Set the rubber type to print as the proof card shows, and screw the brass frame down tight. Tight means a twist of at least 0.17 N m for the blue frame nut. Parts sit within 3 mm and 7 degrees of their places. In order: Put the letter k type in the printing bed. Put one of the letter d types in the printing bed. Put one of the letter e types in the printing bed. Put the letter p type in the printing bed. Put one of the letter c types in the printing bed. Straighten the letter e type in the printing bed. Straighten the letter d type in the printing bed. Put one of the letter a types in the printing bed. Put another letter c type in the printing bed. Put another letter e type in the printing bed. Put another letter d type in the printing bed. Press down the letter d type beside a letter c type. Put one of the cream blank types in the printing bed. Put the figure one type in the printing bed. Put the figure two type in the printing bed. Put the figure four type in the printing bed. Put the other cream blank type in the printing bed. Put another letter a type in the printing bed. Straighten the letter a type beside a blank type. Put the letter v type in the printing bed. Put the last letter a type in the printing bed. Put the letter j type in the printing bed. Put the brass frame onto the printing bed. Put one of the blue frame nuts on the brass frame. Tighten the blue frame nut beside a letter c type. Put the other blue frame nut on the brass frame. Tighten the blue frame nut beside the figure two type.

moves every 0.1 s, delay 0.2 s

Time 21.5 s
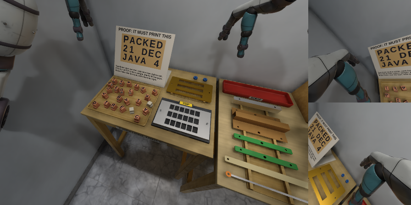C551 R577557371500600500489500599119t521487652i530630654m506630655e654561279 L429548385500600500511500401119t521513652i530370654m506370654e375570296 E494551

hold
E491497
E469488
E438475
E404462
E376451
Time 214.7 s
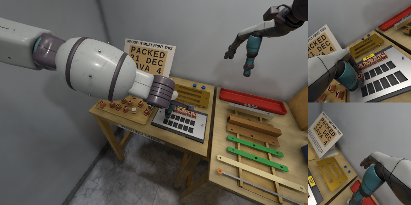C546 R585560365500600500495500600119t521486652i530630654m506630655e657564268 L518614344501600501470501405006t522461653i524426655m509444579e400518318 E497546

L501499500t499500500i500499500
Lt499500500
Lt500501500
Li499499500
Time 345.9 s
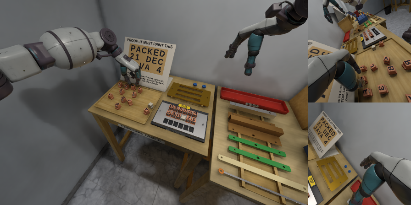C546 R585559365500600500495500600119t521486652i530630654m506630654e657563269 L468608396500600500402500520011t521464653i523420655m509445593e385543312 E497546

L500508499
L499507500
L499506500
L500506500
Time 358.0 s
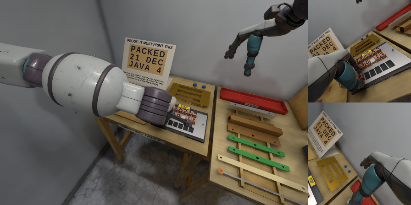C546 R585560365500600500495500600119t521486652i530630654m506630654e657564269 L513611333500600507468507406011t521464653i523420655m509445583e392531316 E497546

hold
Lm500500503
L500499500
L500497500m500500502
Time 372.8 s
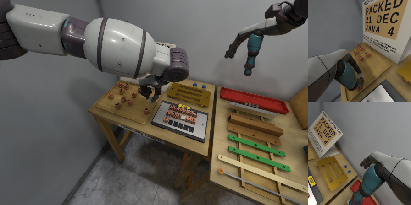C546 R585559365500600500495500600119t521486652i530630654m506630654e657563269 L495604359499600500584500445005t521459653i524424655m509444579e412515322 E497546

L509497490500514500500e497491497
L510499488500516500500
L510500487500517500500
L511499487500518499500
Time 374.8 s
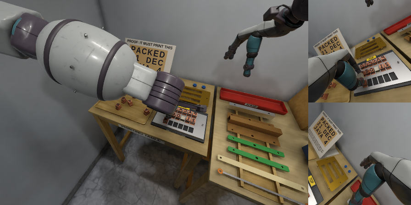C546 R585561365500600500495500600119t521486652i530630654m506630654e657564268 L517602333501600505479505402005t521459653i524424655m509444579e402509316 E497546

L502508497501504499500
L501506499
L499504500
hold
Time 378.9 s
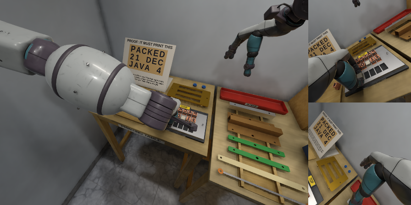C546 R585560365500600500495500600119t521486652i530630654m506630654e657564269 L518612330504600507467508406006t521459653i524423655m509444579e400518318 E497546

hold
hold
Li500501500
hold
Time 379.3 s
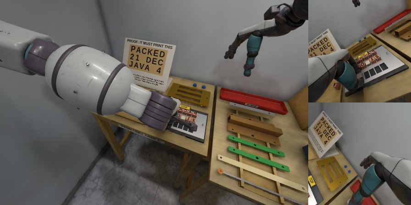C546 R585560365500600500495500600119t521486652i530630654m506630654e657564269 L518613330504600507467508406007t521460652i523421655m509444579e400518318 E497546

Lt500502500
Lt500504501i500499500
Lt500504501
Lt500504501
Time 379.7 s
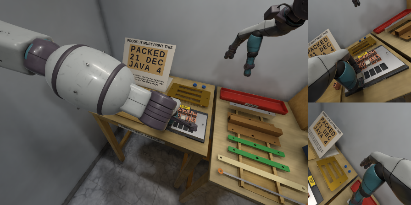C546 R585560365500600500495500600119t521486652i530630654m506630654e657564269 L518613330504600507467508406008t521461652i523421655m509444579e400518318 E497546

Lt500504501
hold
hold
L499500499t500504500
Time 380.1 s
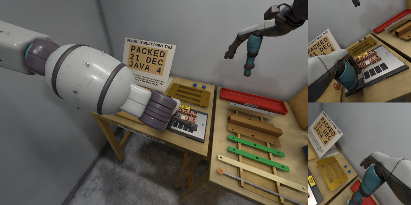C546 R585560365500600500495500600119t521486652i530630654m506630654e657564269 L518612330504600507467508406010t521462653i523420655m509444579e400518318 E497546

L499498499
L500496500t500501500
L500494500499500500500t500498500
L500492500498500501500i500499500m500501505
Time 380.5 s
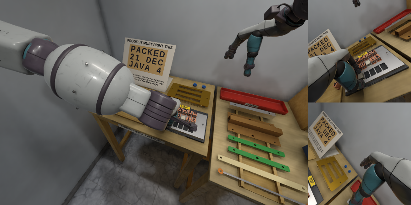C546 R585560365500600500495500600119t521486652i530630654m506630654e657564269 L518612330504600507467508406013t521466653i523420655m509444579e400518318 E497546

L501490501498500502500t500499500m500502508
L501487501498501502500m499502509
L500485501498503502500t500502500i500498500m499499505e498482495
L498486501498506502500m500498504
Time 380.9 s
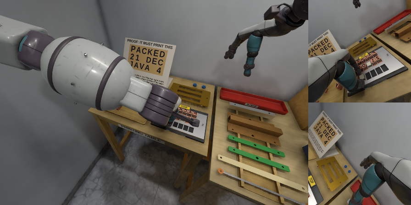C546 R585560365500600500495500600119t521486652i530630654m506630654e657564269 L518608330502600505467505406011t521464653i523419655m509446585e400515317 E497546

L498488502499508501500m500500503
L497493503499512501500m500500503
L495498503499515501500m500500502
L494501503500517500500e481496489
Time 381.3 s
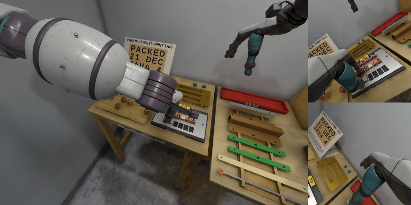C546 R585559365500600500495500600119t521486652i530630654m506630654e657563269 L518602330501600503458503409014t521466653i523417655m509446591e398508314 E497546

L494501503500518500500m500500501
L494500503500519500500
L495500504499519500500
L494500504499519500500e489489490
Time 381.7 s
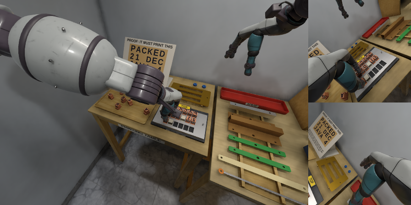C546 R585559365500600500495500600119t521486652i530630654m506630654e657563269 L515602332500600503436502423014t521466653i523417655m509445593e391506310 E497546

L494500504500519500500
L494500504500519500500
L495501503499519500500e496490494
L495499504499518500500e495497496
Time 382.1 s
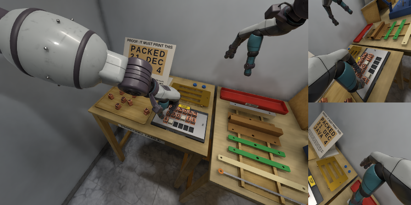C546 R585560365500600500495500600119t521486652i530630654m506630654e657563269 L513603333500600503417501444014t521466653i523417655m509446593e386503306 E497546

L495500503499518500500
L495500504500519500500
L496500503500519500500
L495500503499519500500
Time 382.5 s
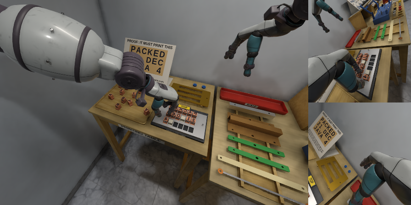C546 R585560365500600500495500600119t521486652i530630654m506630654e657564269 L511603335500600503404501472014t521466653i523417655m509446593e385500305 E497546

L494500504499519500500
L494500504500519500500
L495500503500520501500
L495501503500519501500
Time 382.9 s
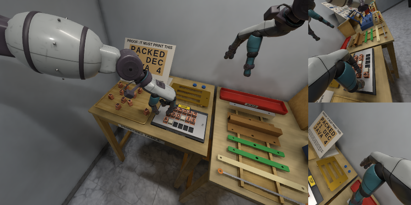C546 R585560365500600500495500600119t521486652i530630654m506630654e657564268 L509603336501600502400501496014t521466653i523417655m509446593e381508305 E497546

L495501504500519501500e501520505
L494501504500519501500
L495500504499519501500
L495500504499519501500e507514507
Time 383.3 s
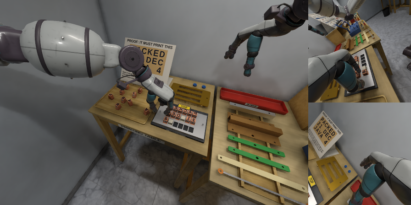C546 R585560365500600500495500600119t521486652i530630654m506630654e657563269 L506603337501600503403500524014t521466653i523417655m509446593e380519307 E497546

L495501503500519501500
L495501503500519501500
L495501503500519501500e513507509
L495500504500519501500
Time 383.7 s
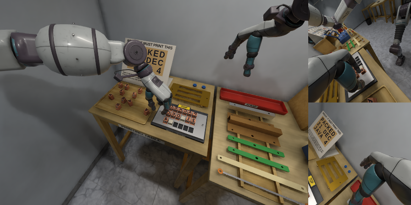C546 R585560365500600500495500600119t521486652i530630654m506630654e657564269 L504603339501600502414500550014t521466653i523417655m509446593e383527310 E497546

L495499504500519501500
L495499504500519501500e516501509
L495500504500518502500
L495501503500518502500
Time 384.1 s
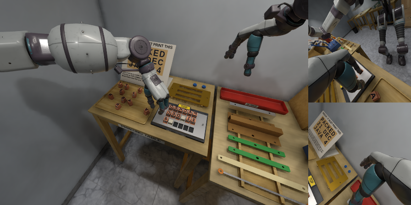C546 R585560365500600500495500600119t521486652i530630654m506630654e657564269 L502602340502600502431500573014t521466653i523417655m509446593e387530313 E497546

L495502503500519502500
L495500504500519501500e516499508
L495500504501519501500
L494500503501519502500
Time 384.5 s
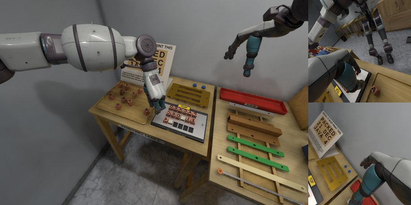C546 R585561365500600500495500600119t521486652i530630654m506630654e657564268 L499603342502600502457499590014t521466653i523417655m509446593e395531317 E497546

L495500503500519502500
L495499504500519502500e516496507
L496500503501517501500
L497500502501511501500
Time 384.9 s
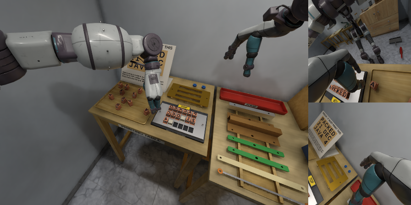C546 R585560365500600500495500600119t521486652i530630654m506630654e657564269 L497603343501600502480499598014t521466653i523417655m509446593e399532319 E497546

hold
hold
hold
L498500501500508501500
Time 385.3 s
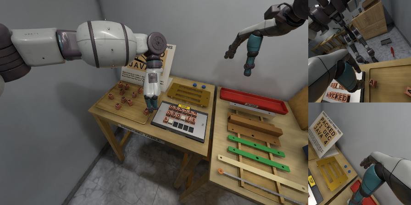C546 R585560365500600500495500600119t521486652i530630654m506630654e657564269 L496602344501600502494498600014t521466653i523417655m509446593e402530320 E497546

L496500503500516501500e511496504
L495500504500519501500
L495500504500519501500
L495500503500519501500e512497504
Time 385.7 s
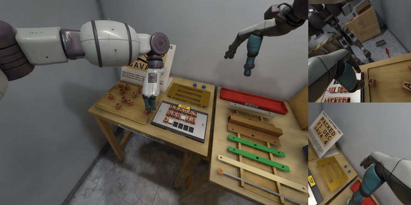C546 R585560365500600500495500600119t521486652i530630654m506630654e657563269 L495602345501600502508498600014t521466653i523417655m509446593e405530321 E497546

L495500503501519501500
L495500503501519501500e512480502
L495501502500519501500e512479502
L496500503500517501500
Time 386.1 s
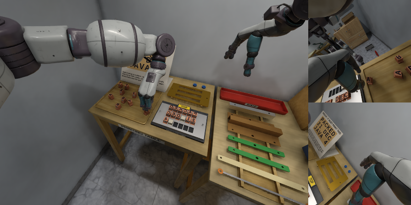C546 R585560365500600500495500600119t521486652i530630654m506630654e657564269 L493603346501600502535498593014t521466653i523417655m509446593e409529322 E497546

L496504502500516501500e505497501
L496506504501513500500
L497510502501510500500
L498512500500507501500
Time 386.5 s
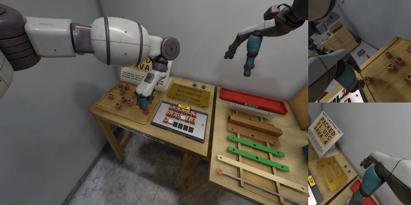C546 R585560365500600500495500600119t521486652i530630654m506630654e657564268 L491604347501600502558498582014t521466653i523417655m509446593e412524323 E497546

L499508501500504501500
L500506500500502500500
L500504500
hold
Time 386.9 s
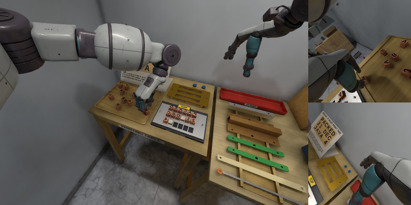C546 R585561365500600500495500600119t521486652i530630654m506630654e657564268 L490608348501600502565498576014t521466653i523417655m509446593e413526324 E497546

hold
hold
L499502501499500501500e505493501
L498503502e506491501
L499504502499500501500e504491500
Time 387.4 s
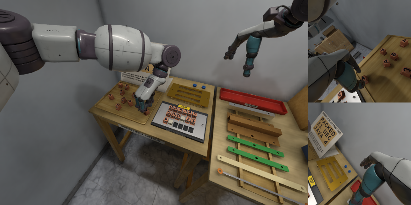C546 R585561365500600500495500600119t521486652i530630654m506630654e657564268 L490609348501600502565498576014t521466653i523417655m509446593e414526324 E497546

L499505501e505490500
L500508499
L501507500
L500508499
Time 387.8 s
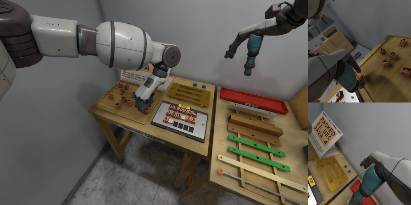C546 R585559365500600500495500600119t521486652i530630654m506630654e657563269 L490610348499600500565500576014t521466653i523417655m509446593e416521324 E497546

L500507500
L500505500
L501504500
L500503500
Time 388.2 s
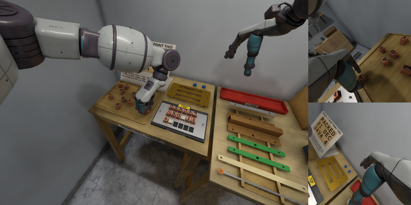C546 R585560365500600500495500600119t521486652i530630654m506630654e657563269 L490613348499600500565500576014t521466653i523417655m509446593e417523324 E497546

L500502501
hold
hold
Li500501500
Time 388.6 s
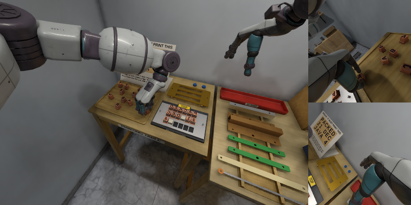C546 R585560365500600500495500600119t521486652i530630654m506630654e657563269 L490614348499600500565500576014t521466653i523417655m509446593e417524324 E497546

Lt500496500i500504500
hold
Li500505500
Lt500497500i500505500
Li501505500
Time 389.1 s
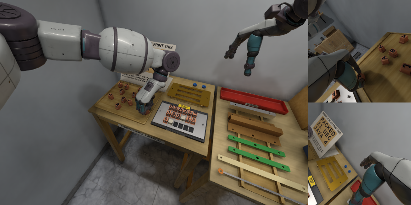C546 R585560365500600500495500600119t521486652i530630654m506630654e657563269 L490614348500600500565500576009t521463653i523421655m509446593e417524324 E497546

Lt500502500i500501500
Lt501496499i501505498m500500499
Lt501490498i501510497m500501496
Lt501486496i502512496
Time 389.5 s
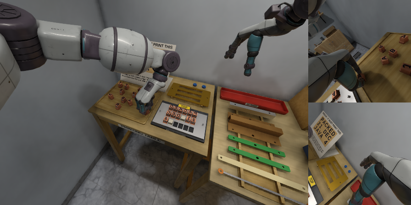C546 R585560365500600500495500600119t521486652i530630654m506630654e657563269 L490614348499600500565500576008t521463653i524424655m509445593e417524324 E497546

Lm500500496
Lt501487496i502513496m500500496
Lm500500496
Lm500500496
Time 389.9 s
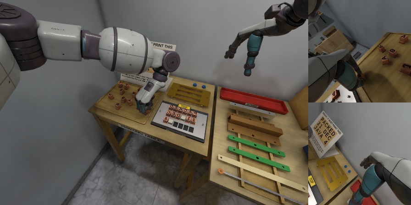C546 R585560365500600500495500600119t521486652i530630654m506630654e657563269 L490614348500600500565500576004t521460652i524425654m509446588e417524324 E497546

Lm500500496
hold
L499498500m500500496
L499495500
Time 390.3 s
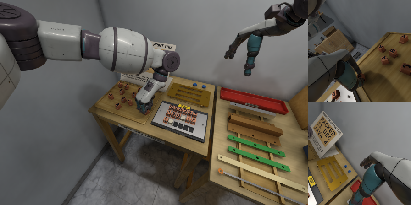C546 R585560365500600500495500600119t521486652i530630654m506630654e657563269 L490614348499600500565500576004t521460652i524425654m509446583e417524324 E497546

L499491500
L500488500m500498499e498491498
L500485500
L501483500
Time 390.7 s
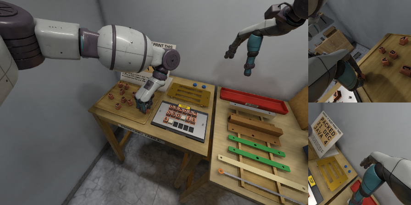C546 R585560365500600500495500600119t521486652i530630654m506630654e657564269 L489612348500600500565500576004t521460652i524425654m509446579e416523324 E497546

L501484499500499500500
Re501500500 L501484500500497499500e498491498
L501487499499494500500
L502489498499491500500
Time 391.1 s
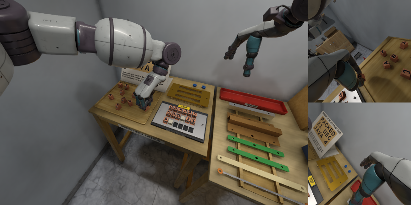C546 R585561365500600500495500600119t521486652i530630654m506630654e657564268 L490606348500600501564500577005t521460652i524425654m509444579e415520324 E497546

L504492498500488500500
L505497498500485500500e497500499
L505500497500483500500
L506500496500482500500
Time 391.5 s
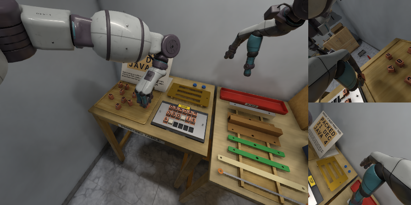C546 R585560365500600500495500600119t521486652i530630654m506630654e657563268 L491601347500600501552500585005t521460652i524425654m509444579e414518323 E497546

L507500496500481499500e493502499
Re499503501 L507500496500481499500
L506500496500481499500
L506501496499481499500e490502498
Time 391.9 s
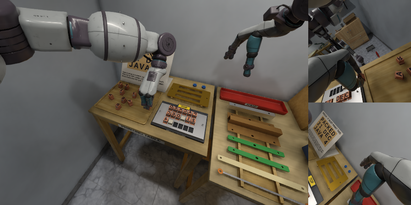C546 R585561365500600500495500600119t521486652i530630654m506630654e657563268 L494602346499600501527499596005t521460652i524425654m509444579e412519322 E497546

L506500497499481499500
L506500497500481499500
L506500496500481499500e487501496
L506500496500481499500
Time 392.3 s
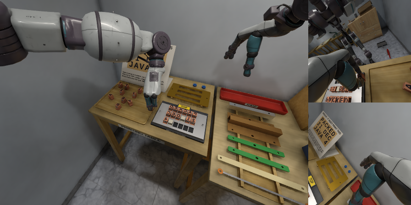C546 R585560365500600500495500600119t521486652i530630654m506630654e657564269 L497602344500600500499500600005t521460652i524425654m509444579e409519321 E497546

L506500496500481500500t503488497
Re500500501 L507500496500481499500e487498495
L506500496500481499500
L506500496500481499500
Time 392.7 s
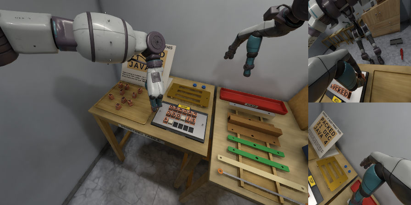C546 R585560365500600500495500600119t521486652i530630654m506630654e657564268 L499601343499600501472499596005t522460653i524425654m509444579e404520319 E497546

L506499496500481499500e486496493
L506500496500481499500
L506499497500482499500
L506501496500482499500e486495492
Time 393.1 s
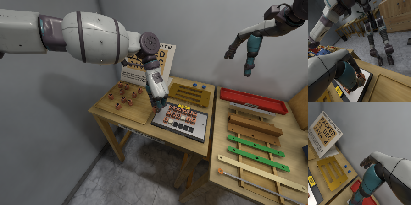C546 R585560365500600500495500600119t521486652i530630654m506630654e657564268 L502601341499600500446499584006t522461653i524426654m509444579e398518317 E497546

L506500497500481499500
L506500496500481499500
L506499496500481499500e487491491
L506500496500481499500
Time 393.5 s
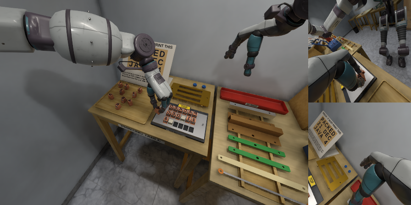C546 R585560365500600500495500600119t521486652i530630654m506630654e657563268 L505601339499600500425500566006t522461653i524426654m509444579e393515314 E497546

L506499496501481500500
L506500496501481500500e493483492
L506500496501481499500
L506500495500481499500e498478492
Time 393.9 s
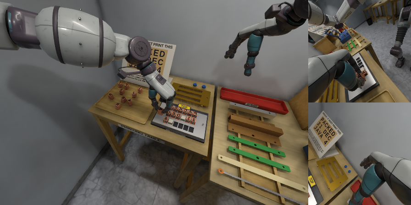C546 R585560365500600500495500600119t521486652i530630654m506630654e657563268 L508601338499600500408499539006t522461653i524426654m509444579e389509310 E497546

L506501495500481499500
L506499496501482500500e503477493
L506499496501482500500t501487496i502512496e502482494
L506500496500481499500e503483494
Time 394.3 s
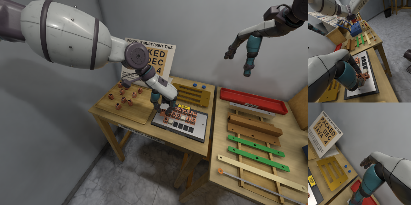C546 R585560365500600500495500600119t521486652i530630654m506630654e657563268 L510601336500600500401500515006t522461653i524426654m509444579e389502308 E497546

L506500496501481499500e507478495
L506500496501481500500e514472495
L506499496501483500500e521466495
L505501496500485500500
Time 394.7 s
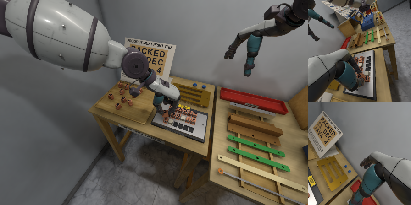C546 R585560365500600500495500600119t521486652i530630654m506630654e657564268 L513601335500600500401500488005t522460652i524425654m509444579e391494305 E497546

L505499497500486500500e524468494
L505500496500486500500e506495500
L505500497500486500500e487521506
L503499499501489500500
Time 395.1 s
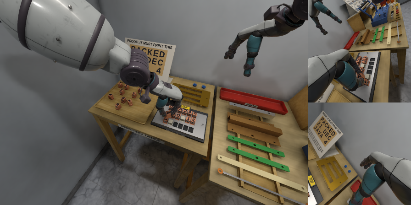C546 R585560365500600500495500600119t521486652i530630654m506630654e656563269 L515601333500600500407499464005t522460652i524425654m509444579e400480304 E497546

hold
hold
L501500500
hold
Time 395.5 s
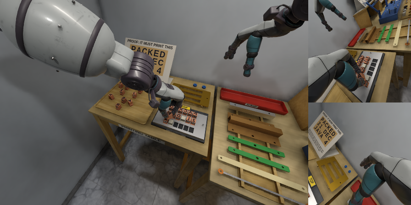C546 R585560365500600500495500600119t521486652i530630654m506630654e657563268 L517601332500600500411500455005t522460652i524425654m509444579e397486305 E497546

hold
hold
hold
L500500500
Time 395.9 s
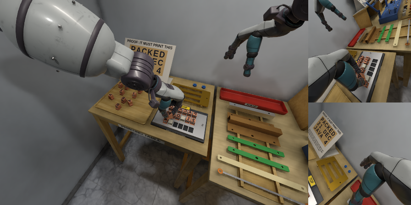C546 R585560365500600500495500600119t521486652i530630654m506630654e657563268 L516601333500600500411500455005t522460652i524425654m509444579e397486305 E497546

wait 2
L502501498500492500500e488524505
L504500497500484500500e485536509
L505500497501481499500
L507499496502481499500
